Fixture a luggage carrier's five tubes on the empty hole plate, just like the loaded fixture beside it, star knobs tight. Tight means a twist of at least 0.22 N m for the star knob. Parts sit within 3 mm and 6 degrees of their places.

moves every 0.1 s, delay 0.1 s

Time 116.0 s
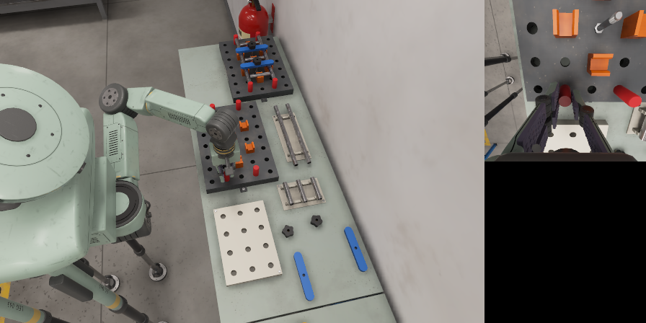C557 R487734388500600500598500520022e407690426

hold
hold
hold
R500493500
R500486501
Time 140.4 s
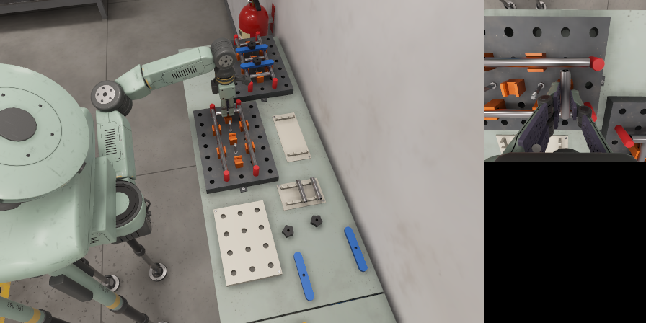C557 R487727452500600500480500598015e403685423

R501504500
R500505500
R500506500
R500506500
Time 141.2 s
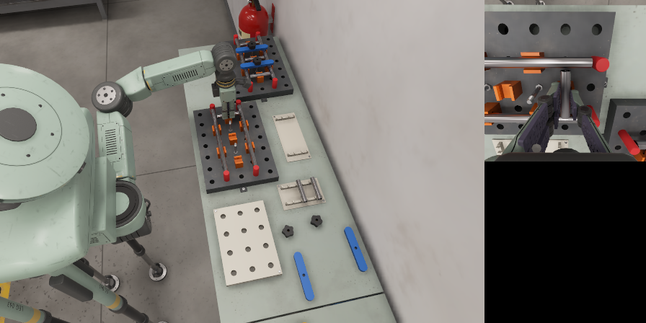C557 R487731452500600500480500598015e403687424

R500500499500500500511
hold
hold
hold
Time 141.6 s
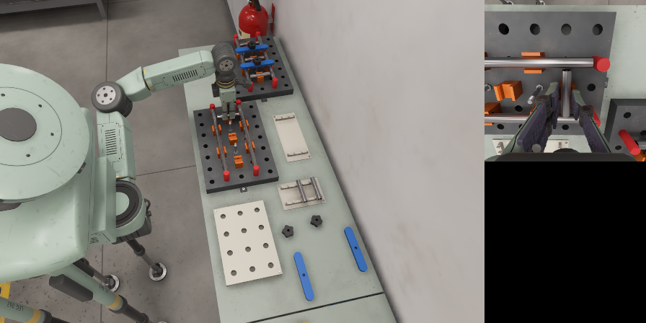C557 R487731452500600500480500598022e403687424

hold
hold
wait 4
R499501501
hold
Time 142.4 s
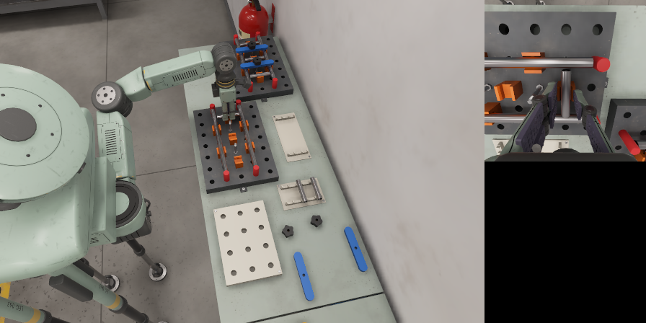C557 R487731452500600500480500598026e403687424

hold
R500495501
R500488500
R502481497500499500500
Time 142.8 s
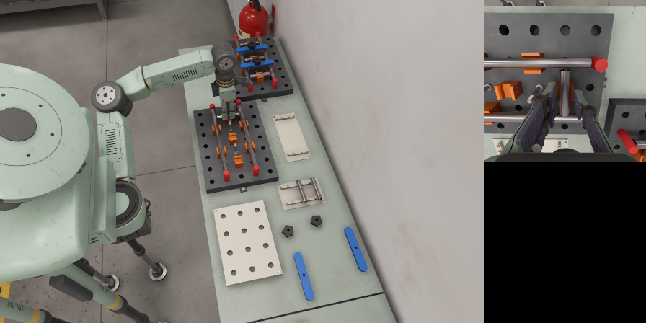C557 R487730452500600500480500598026e403686424

R506478493500497500500
R516481482500491500500
R525487471500483501503e519491499
R532492463500477501500e524494501
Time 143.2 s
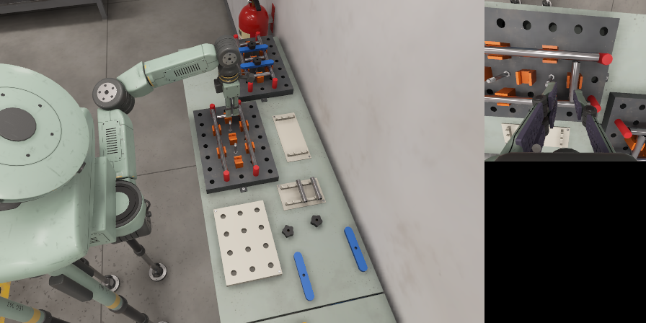C557 R492721447500600500470500595026e406682423

R535497458500475500500e527502504
R535499457500474500500e528500502
R535502458499474500500
R536503457500473500500
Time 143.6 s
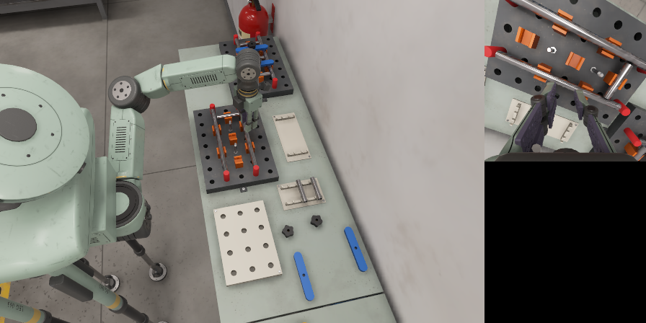C557 R507720428500600500437500577029e417681423

R535504458500474500500
R535505458500474499500e535502498
R535506459499474499500e536506498
R535508459499474499500e538506495
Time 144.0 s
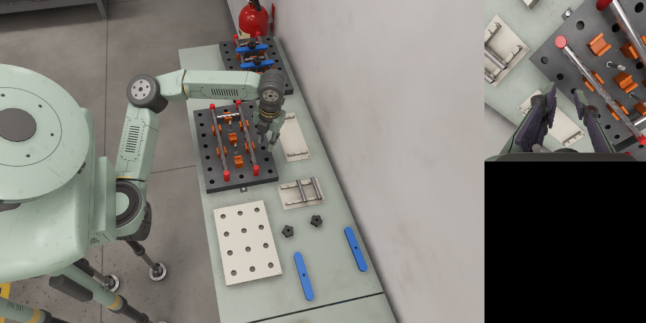C557 R524723407500600500409500542029e437678421

R535509459500474500500e540508493
R534511459500473500500e540504489
R534513459500474500500e538499485
R530513463500477499500e535508488
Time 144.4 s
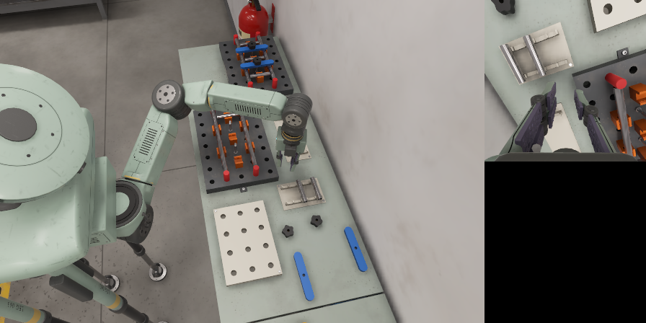C557 R538726391499600500400499509029e450679417

R525514469500480499500e530513491
R519515478500486499500e522510493
R514514484500492499500
R507513492499496499500
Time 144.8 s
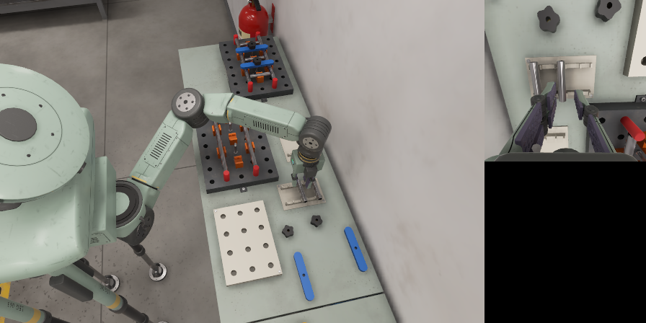C557 R548734378500600501402500482029e465683412

R502511498
R500507501500500500500
hold
hold
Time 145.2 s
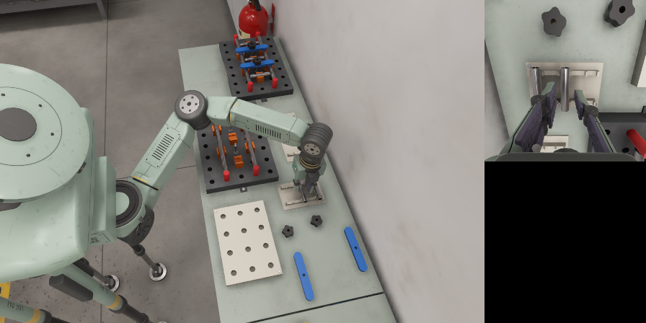C557 R549737378500600500402500481029e466685412

hold
hold
R500505499
R500509499
R500510500
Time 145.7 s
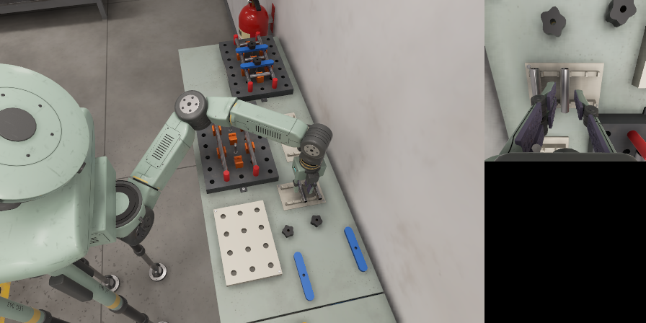C557 R549738378500600500402500481029e466685412

R500508501
R500505500
R501502500
hold
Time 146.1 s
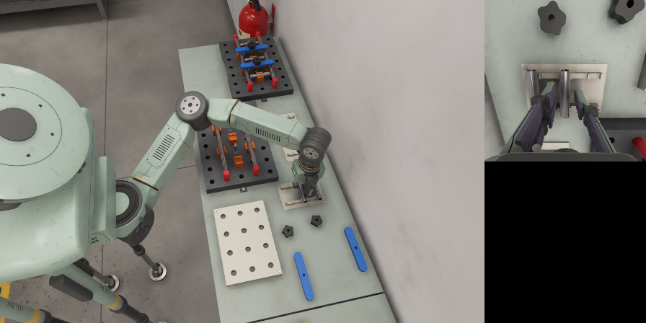C557 R549741378500600500402500481029e466686413

R500500500
R500500500500500500471
R500500500
hold
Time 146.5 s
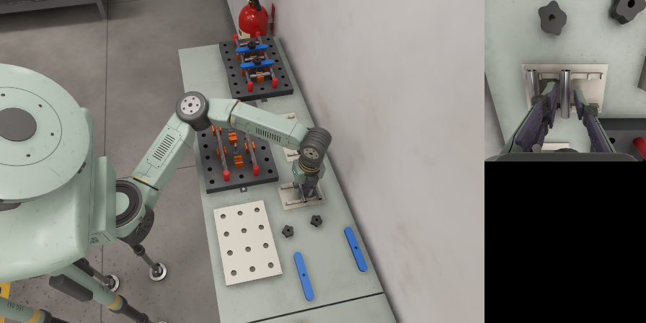C557 R549741378500600500402500481025e466686413

hold
hold
hold
hold
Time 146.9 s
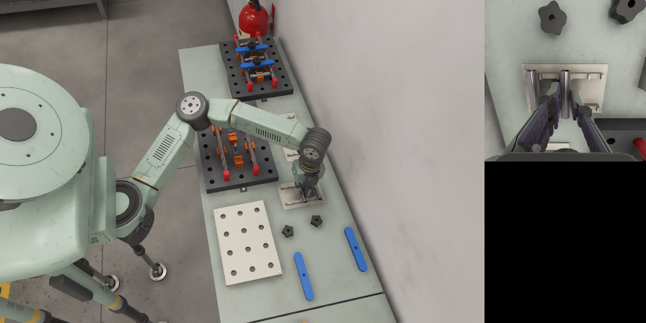C557 R549741378500600500402500481015e466686413

hold
hold
hold
R500493500
R498486501500501500500
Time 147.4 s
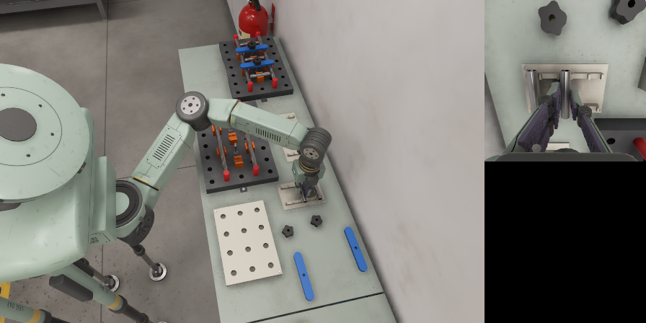C557 R549741378500600500402500481015e466686413

R491479507500507500500
R483475515500515500500
R473474524500523500500
R466478530500529500500
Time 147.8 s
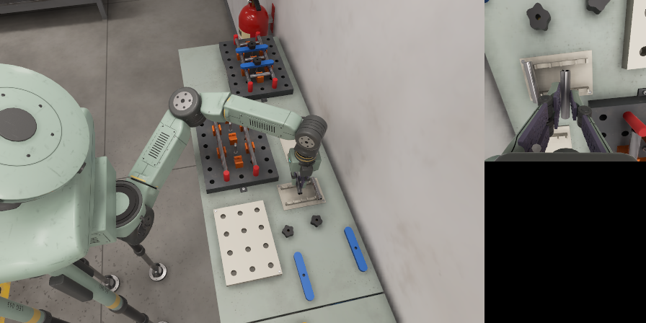C557 R542730384500600500400500502015e458683416

R462482533500531500500
R460485535500531501500
R459488535500532501500
R460490535500532501500
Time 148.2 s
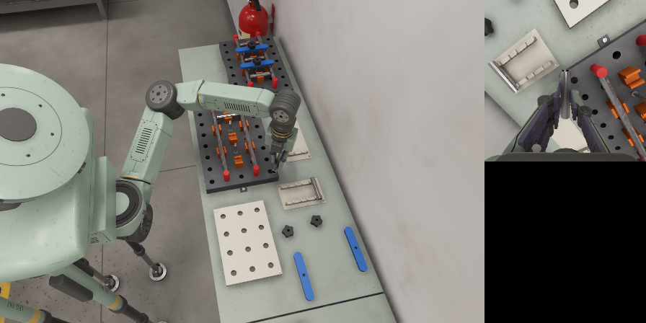C557 R525723399501600500412501548015e440685423

R460492536500532501500e459501507
R460495535500531501500e458501505
R459497536501531500500e456502503
R459499535500531500500e457501500
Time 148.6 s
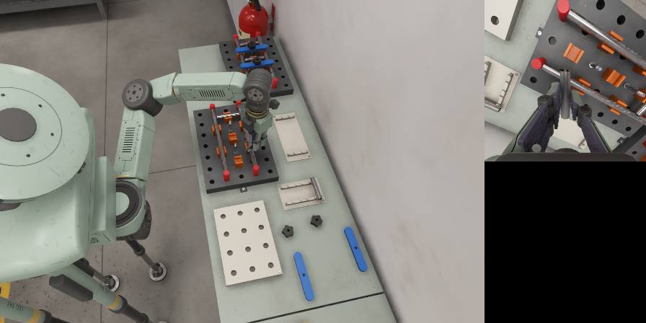C557 R507720415501600500444500583015e421686426

R464502531500527501500e464501498
R470505526501523501500e469498496
R479510519501517500500e477501497
R486513512500511500500
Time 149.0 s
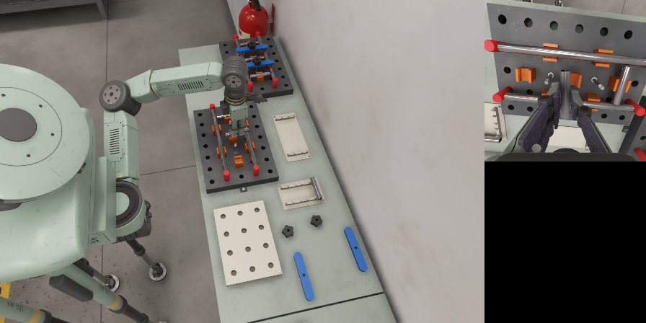C557 R495722425500600500473500596015e409686425

R493514506
R498511502
R500506500
R500502500
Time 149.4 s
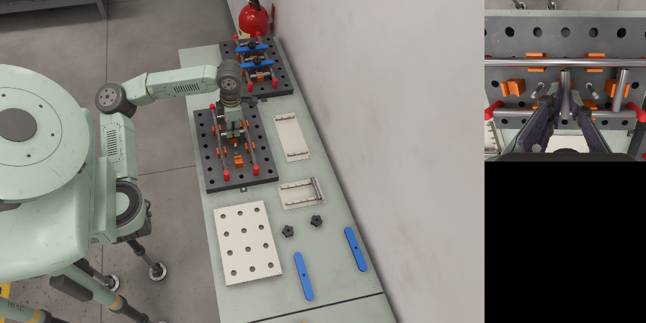C557 R492727428500600500480500598015e404689425

hold
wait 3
R501500500
R501502500
R500505500
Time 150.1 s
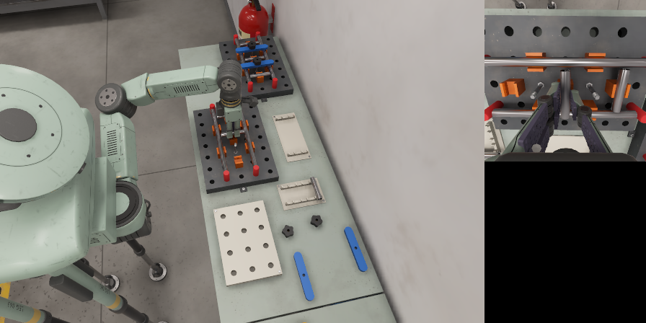C557 R492728428500600500480500598015e404690425

R500506500
R500505500
R500505500
R500505500
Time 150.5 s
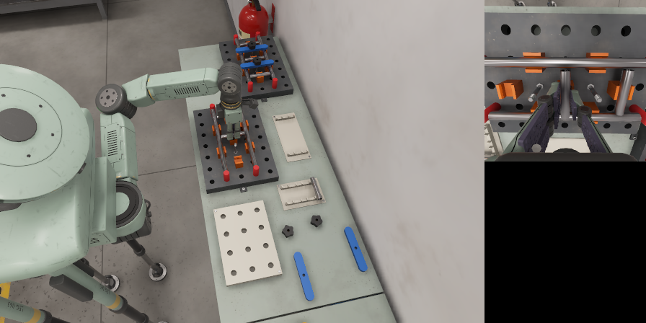C557 R492730428500600500480500598015e404691425

R500504500
hold
hold
R500500500500501500511
hold
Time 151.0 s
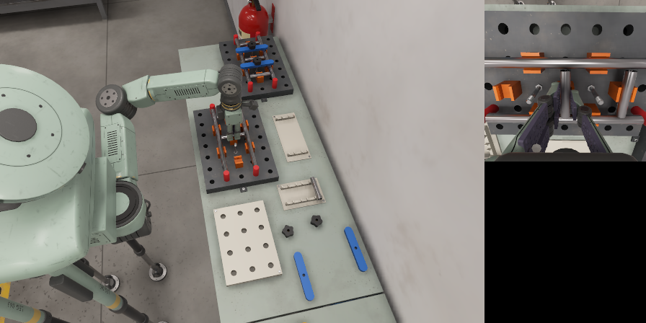C557 R492731428500600500480500598015e404691426

R500500500500500500500
hold
hold
hold
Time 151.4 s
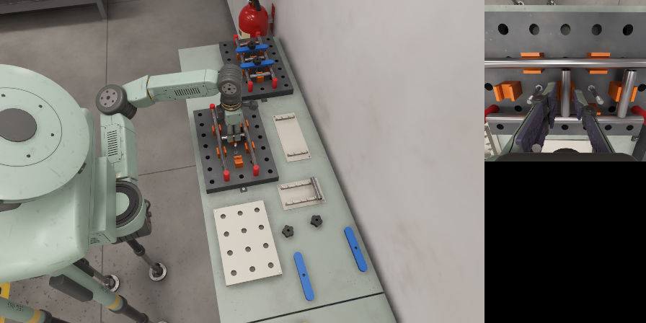C557 R492731428500600500480500598026e404691426

R500494500
R500487500
R502481498500501500500
R507479495500503500500
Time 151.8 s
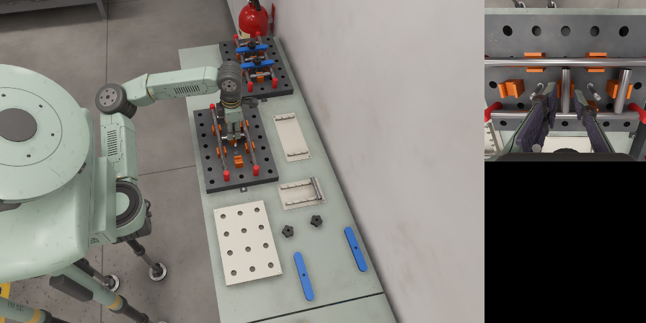C557 R492726427500600500481500598026e405689425

R520482487500512500500
R532487479500520500503
R540493473500525500500
R544497469500529500500
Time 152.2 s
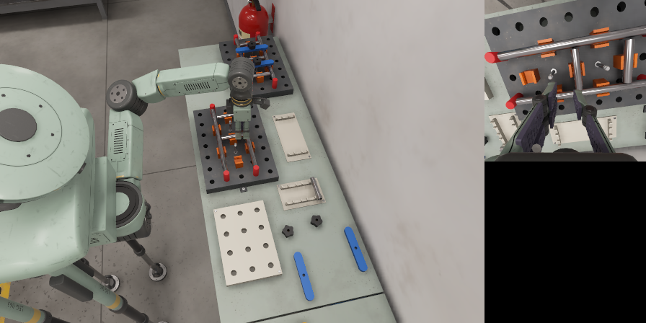C557 R503720421500600500502500600027e414686425

R545501469500530500500
R546503469500530499500
R545506470500529499500
R545507469501530499500
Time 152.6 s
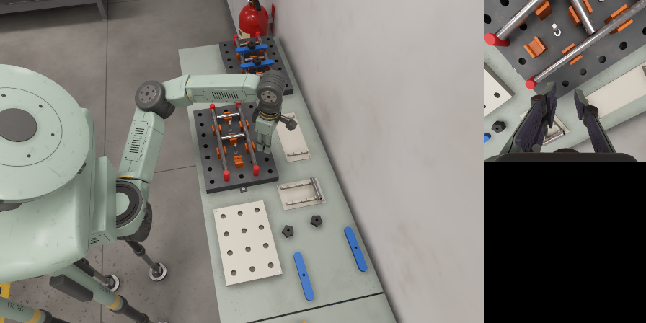C557 R525721405500600499551501586029e441687424

R545508469501530499500
R544510470500529500500e543495482
R545512470500529499500e541495480
R543513471500529499500
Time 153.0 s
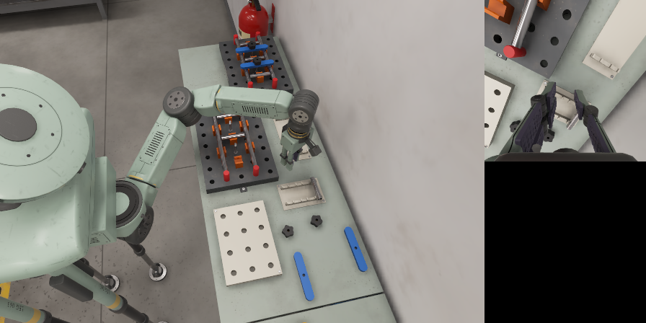C557 R542725393499600500580501560029e456687418

R538515474500526499500
R533516478500523499500
R524516485500516499500
R516516490500509499500
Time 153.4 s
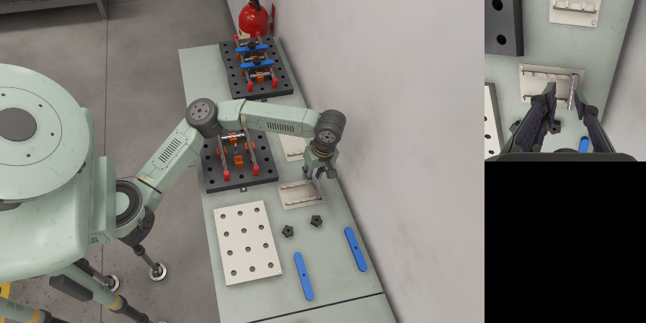C557 R558731382499600500597501526029e473690409

R508514495500504499500
R503512499500501499500
hold
R500502501
